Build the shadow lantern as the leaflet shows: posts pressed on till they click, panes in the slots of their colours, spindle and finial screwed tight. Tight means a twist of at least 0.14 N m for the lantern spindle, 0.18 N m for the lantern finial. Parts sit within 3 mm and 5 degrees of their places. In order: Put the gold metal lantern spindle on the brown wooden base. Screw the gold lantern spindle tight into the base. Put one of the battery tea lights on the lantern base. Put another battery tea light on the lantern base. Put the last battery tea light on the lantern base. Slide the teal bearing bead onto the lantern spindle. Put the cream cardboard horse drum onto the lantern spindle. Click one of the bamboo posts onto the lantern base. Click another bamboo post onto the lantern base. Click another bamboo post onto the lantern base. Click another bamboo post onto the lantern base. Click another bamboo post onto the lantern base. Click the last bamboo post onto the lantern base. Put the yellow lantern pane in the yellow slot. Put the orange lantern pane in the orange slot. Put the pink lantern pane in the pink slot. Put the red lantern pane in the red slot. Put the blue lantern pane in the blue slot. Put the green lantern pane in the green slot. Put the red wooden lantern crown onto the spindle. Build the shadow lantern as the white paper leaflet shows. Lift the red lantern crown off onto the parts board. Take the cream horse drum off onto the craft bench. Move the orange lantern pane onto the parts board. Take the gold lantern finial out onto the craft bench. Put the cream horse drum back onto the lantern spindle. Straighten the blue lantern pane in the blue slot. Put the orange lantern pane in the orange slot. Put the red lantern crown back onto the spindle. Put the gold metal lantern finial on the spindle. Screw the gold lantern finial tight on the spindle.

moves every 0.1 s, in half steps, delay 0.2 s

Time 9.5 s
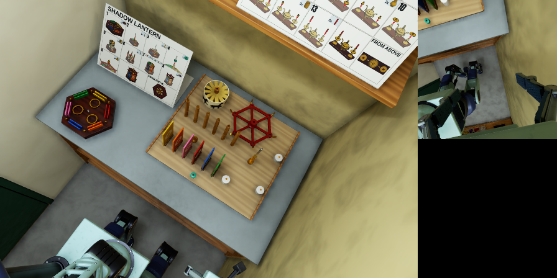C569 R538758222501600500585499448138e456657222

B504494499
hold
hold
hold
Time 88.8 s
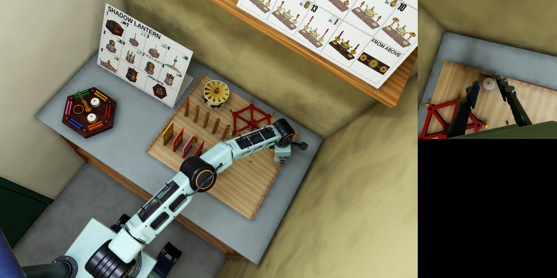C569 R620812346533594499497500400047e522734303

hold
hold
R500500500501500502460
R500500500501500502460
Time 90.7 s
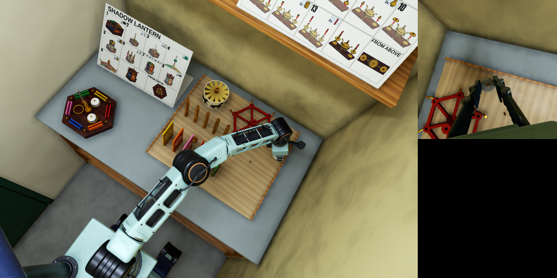C569 R611802346533595500497501400034e511719308

R387430500
R382432501
R382438501497500503500e397434491
R385446504e400446485
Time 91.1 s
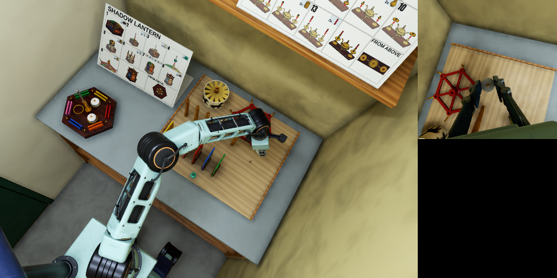C569 R586787346533594500498501400034e486698309

R385456507498498501500e405450479
R380462508e404456474
R374468510498498501500
R371476513
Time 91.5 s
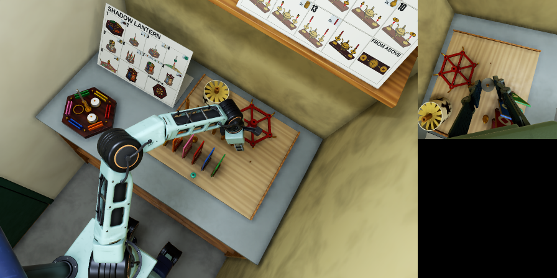C569 R560776347533594501500501400034e464686304

R371486516496498501500
R368494518
R367500520498498501500e416492467
R367504520498496501500e419498467
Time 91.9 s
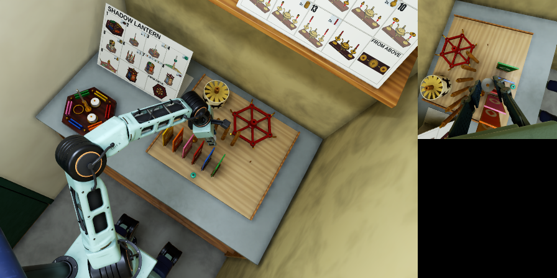C569 R531773350533595501501500400034e445680296

R367506520e425502467
R374506519498498501500e433504468
R372506520500496500500e436508468
R368506518
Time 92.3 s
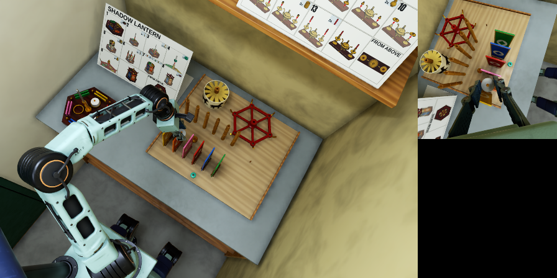C569 R502774354532595501504500400034e428680288

R364506519498496501500
R367506520
R368508521500498503500
R368506521501496502500e451526479
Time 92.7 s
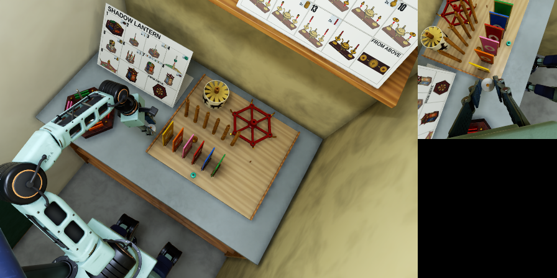C569 R472775358533594502506500400034e415683281

R365506521500496500500
R367506520500496500500
R367508520
R369506520500496503500
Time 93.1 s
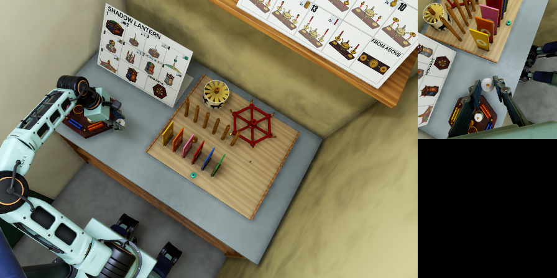C569 R443776363533594503509500400034e404689277

R374508521e468542506
R379510522500496500500
R394522533500494500500
R411538550500492503500
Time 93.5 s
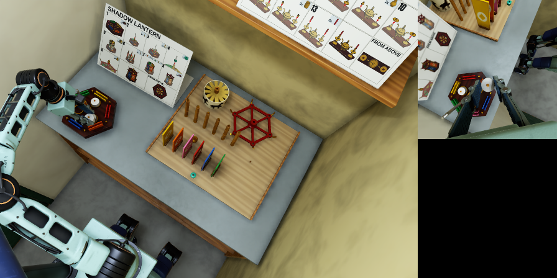C569 R414778367533594503511500401034e397699278

R438558569500490503500
R462576585501488502500
R482584587501488502500
R490586580501490504500
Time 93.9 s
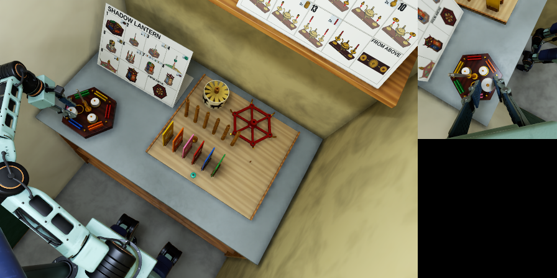C569 R399790380533594505518499402034e397715292

R496576554503492503500
R502558524
R502532506
R501514502501500502500
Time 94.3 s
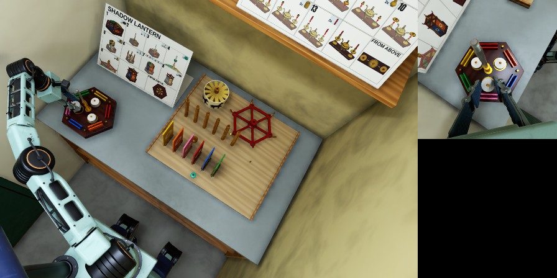C569 R397806391532594507523499403034e403730304

R501502502
hold
hold
hold
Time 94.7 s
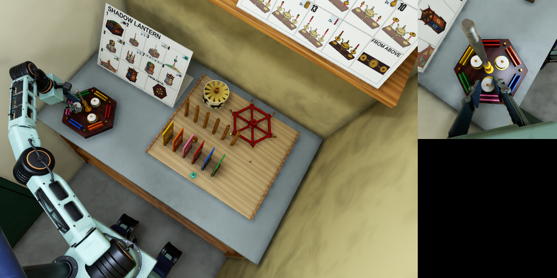C569 R397807392531595507523500403034e403730304

hold
R500502500
R499506498
R499508498501502502500
R499510498
R500508500
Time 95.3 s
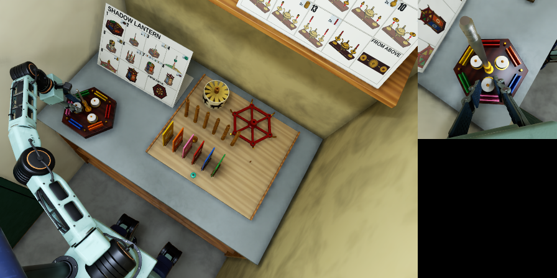C569 R397809391531595507523500403034e403730304

R500510500
R500510500
R500510500
R500508500
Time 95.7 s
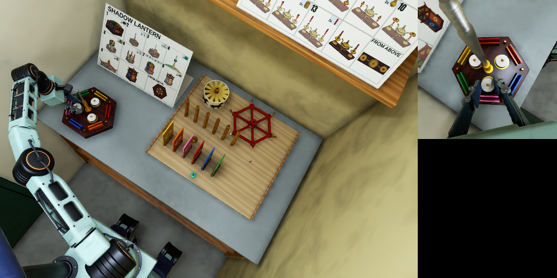C569 R397811391531595507522500403034e402731304

R500510500
R500508500
hold
hold
